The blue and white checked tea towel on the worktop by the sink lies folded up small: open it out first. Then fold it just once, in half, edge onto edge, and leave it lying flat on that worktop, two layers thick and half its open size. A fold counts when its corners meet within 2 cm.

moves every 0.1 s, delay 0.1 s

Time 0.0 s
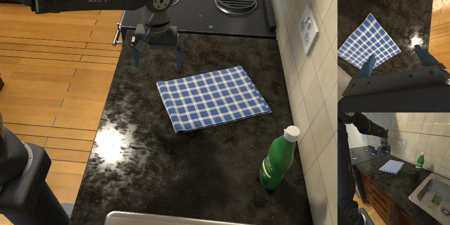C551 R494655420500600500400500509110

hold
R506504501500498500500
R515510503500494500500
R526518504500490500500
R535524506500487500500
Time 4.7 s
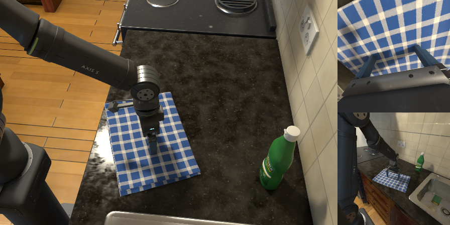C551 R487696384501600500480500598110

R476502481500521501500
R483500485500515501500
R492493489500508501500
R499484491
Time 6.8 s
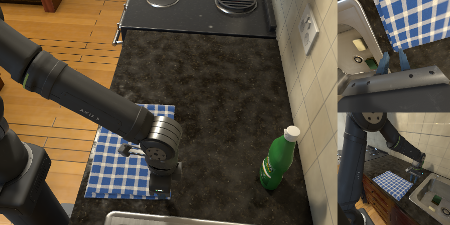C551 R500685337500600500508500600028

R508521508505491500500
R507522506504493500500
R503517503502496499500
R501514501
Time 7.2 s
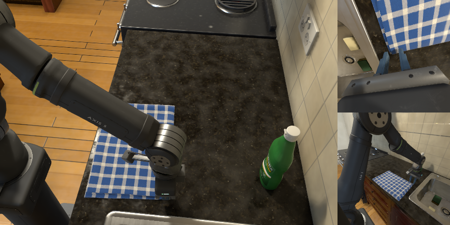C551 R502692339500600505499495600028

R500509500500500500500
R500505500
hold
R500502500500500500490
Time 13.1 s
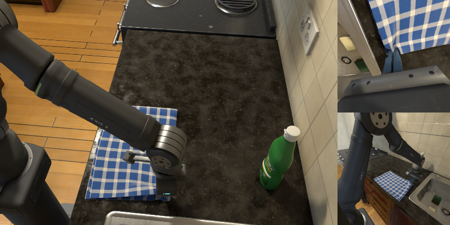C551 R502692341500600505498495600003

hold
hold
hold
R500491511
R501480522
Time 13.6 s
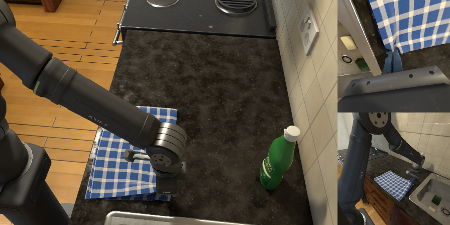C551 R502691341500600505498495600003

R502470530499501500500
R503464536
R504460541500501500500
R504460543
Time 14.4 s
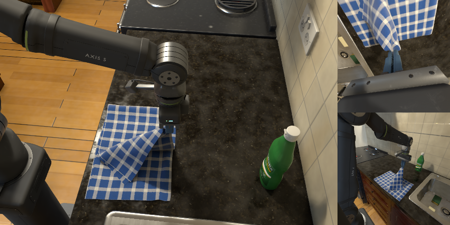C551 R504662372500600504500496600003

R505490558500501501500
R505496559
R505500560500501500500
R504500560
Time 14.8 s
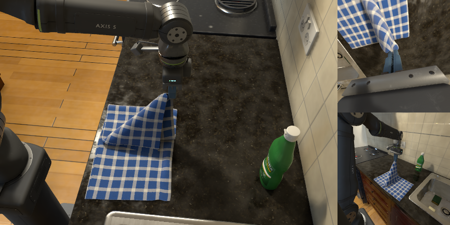C551 R505656396500600503502497600003

R504500560500501500500
R505500559500502500500
R505501558
R505501558500501500500
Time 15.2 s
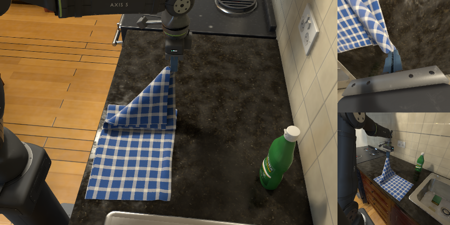C551 R507656422500600502504498600003

R504501558500501500500
R504504559500501500500
R504512557500501500500
R505522552500501500500
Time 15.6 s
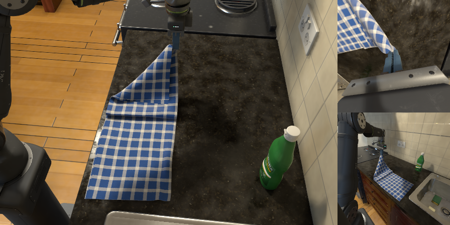C551 R508657448500600501505499600003

R504533548500501500500
R503540542
R503544540500501499500
R503543538
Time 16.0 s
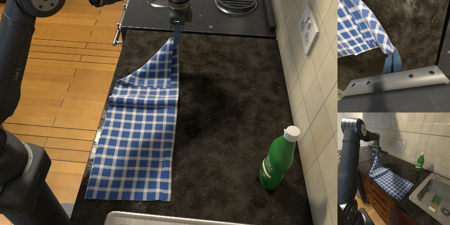C551 R509670469499600500507500600003

R503540536500501500500
R503535532
R502528526
R501520521
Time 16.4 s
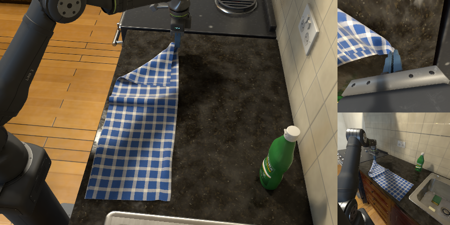C551 R510687485500600500508501600003

R502513516
R501510513500500500531
R500504507
hold
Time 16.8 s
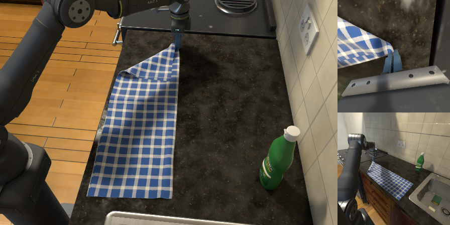C551 R510694492500600500508500600003

hold
hold
hold
hold
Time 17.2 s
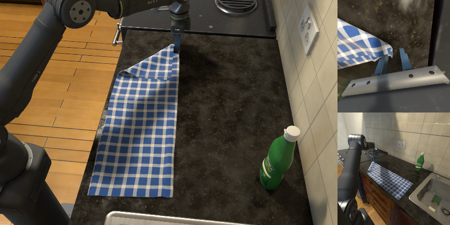C551 R510695493500600500508500600034

hold
R500492502500500500496
R500484504
R499479499
R497478490
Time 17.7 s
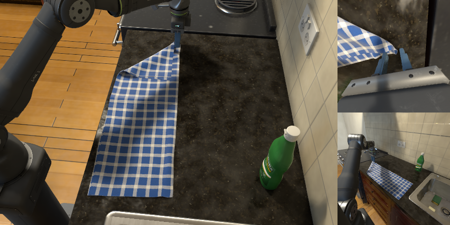C551 R510690494500600500508500600033

R494478477
R490478465
R486484453
R483492444
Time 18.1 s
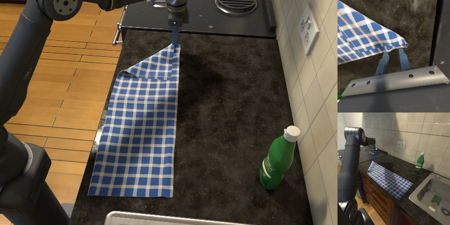C551 R507681482500600500508500600030

R484500445500501500503
R486506452
R489509464
R492508474
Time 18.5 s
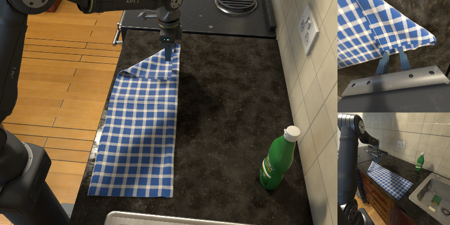C551 R501681460500600500509500600032

R494507481
R495504486
R498503492
hold
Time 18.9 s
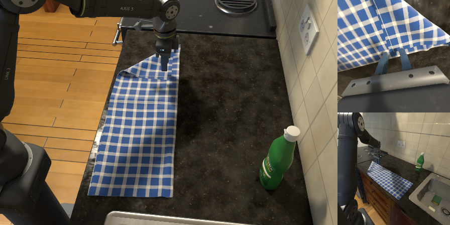C551 R499684452500600500509500600033

hold
hold
R503510503501497500500
R506519505502495500500
R506520504
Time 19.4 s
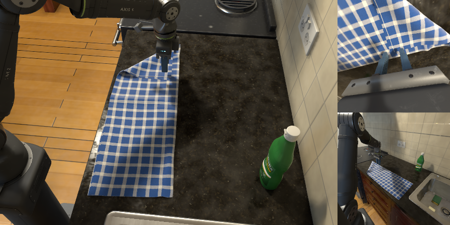C551 R499686452500600501507499600033

R503516502501498500500
R501513501
R501511501
R500509501
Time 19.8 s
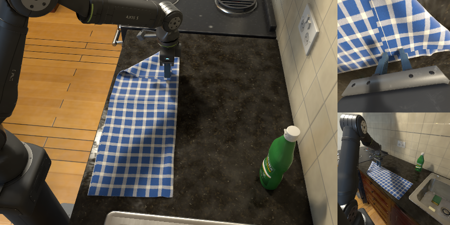C551 R501693454500600502503498600033

R500507500
hold
R500502500500500500497
R500502500500500500490
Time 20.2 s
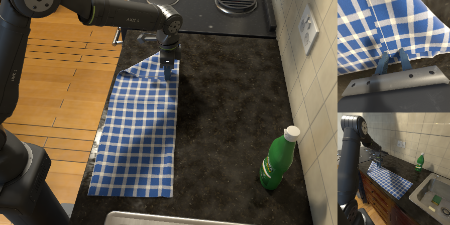C551 R501696454500600502503498600033

R500502500500500500490
R499502499499500500490
R499502499499500500490
R500502500500500500493
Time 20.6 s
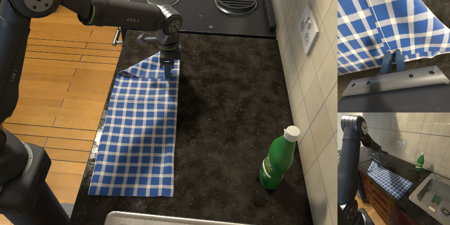C551 R501696454500600502503498600014

R500502500500500500493
hold
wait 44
R500500501
R500495503
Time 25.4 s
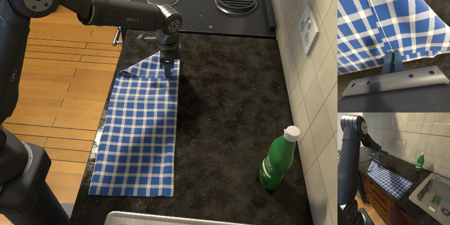C551 R501695454500600502503498600007

R500490504
R500487504500500500495
R500490502
hold
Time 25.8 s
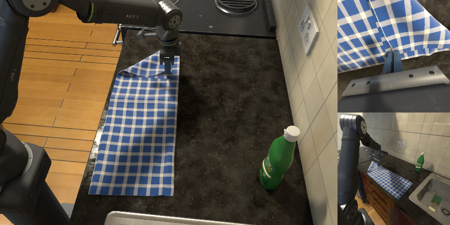C551 R501692455500600502503498600004

hold
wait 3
R499498501500499500500
R495489507500493500500
R489479514500486500500
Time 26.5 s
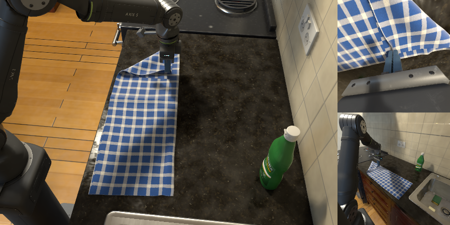C551 R501690455500600502503498600002

R483469521500480500500
R479462526500475500500
R478460528499472500500
R477462530499470500500
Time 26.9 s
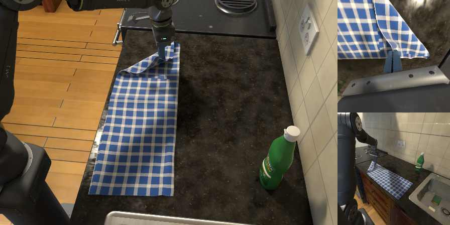C551 R494678464500600502474498597002

R476473531500469500500
R475485531500468500500
R476503530500468500500
R478520528500469500500
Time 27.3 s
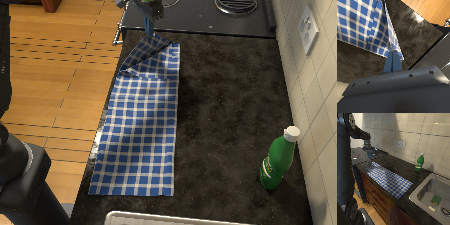C551 R483666477500600501433499574002

R479535527500468500500
R480542525500468500500
R482543523500472500500
R484538521500477500500
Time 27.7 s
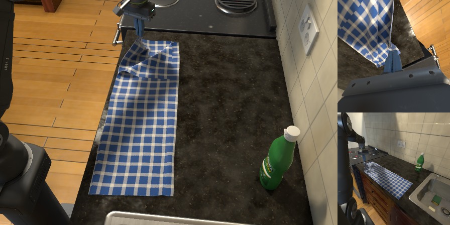C551 R474679488500600500407500536002

R486529517500484500500
R488521514500490500500
R490515512500494500500
R493509509500498500520
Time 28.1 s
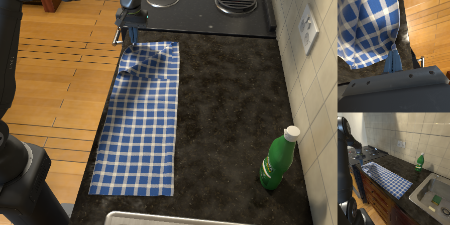C551 R467692496500600500401500510002

R496504505
hold
hold
hold
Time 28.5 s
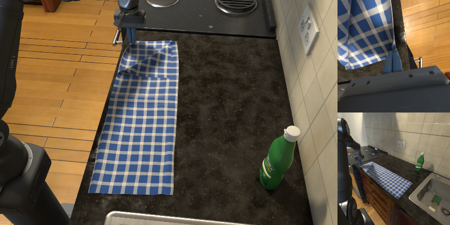C551 R466694498500600500400500508002

hold
hold
R500500500
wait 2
R497501500
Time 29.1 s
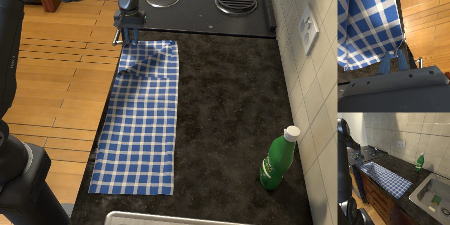C551 R465695498500600500400500508022

R492502501
R488501502
R485500502
R483500501
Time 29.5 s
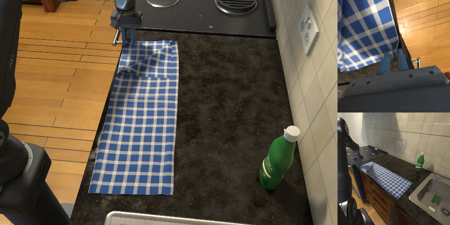C551 R462695499500600500400500508022

R483499502500500500508
R487492502
R492485500
R499480497
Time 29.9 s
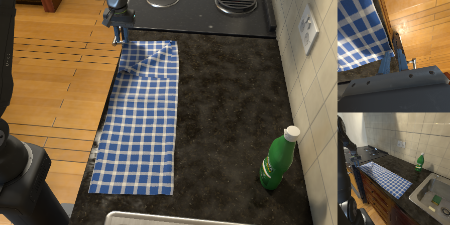C551 R455693499500600500400500509022

R506477493500501500500
R513475486500508500500
R519476479500517500500
R523483475500525500500
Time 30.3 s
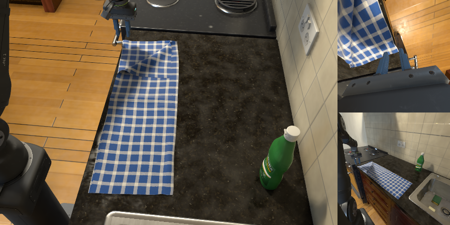C551 R459683495500600500401500517030

R523493474500532500500
R523498474500535500500
R524499473500535500500
R524498474500534500500
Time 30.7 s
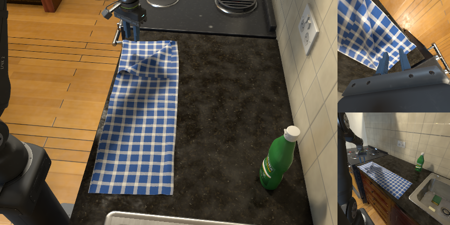C551 R469679484500600500420500560030

R525497473500535500500
R523498474500535500500
R523499474499535500503
R525499472499534500500
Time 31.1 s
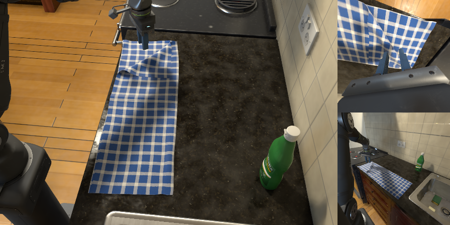C551 R480678472500600501462499592030

R528501470500533500500
R529505469500524500500
R529510469500515500500
R523511474500507499500
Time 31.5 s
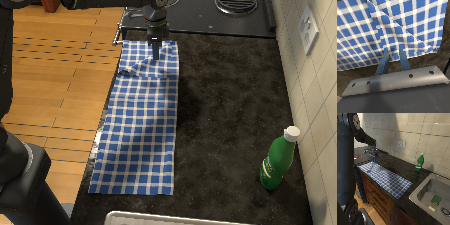C551 R492680459499600500503500600030

R518509480500503499500
R513507486500502500500
R510505490
R506503494
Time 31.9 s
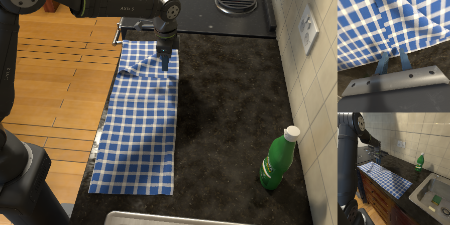C551 R500684452500600501508499600033

hold
hold
hold
R500510504500499500500
R500520507501497500500
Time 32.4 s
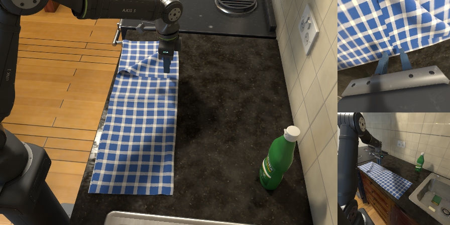C551 R501684451500600501508499600033

R500522506
R500517503501498499500
R500514502
R500511500
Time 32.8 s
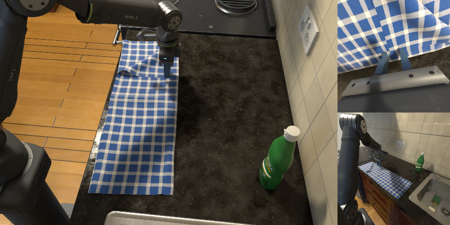C551 R501693453500600502505498600033

R500508500
R500506500
hold
R500502500500500500497
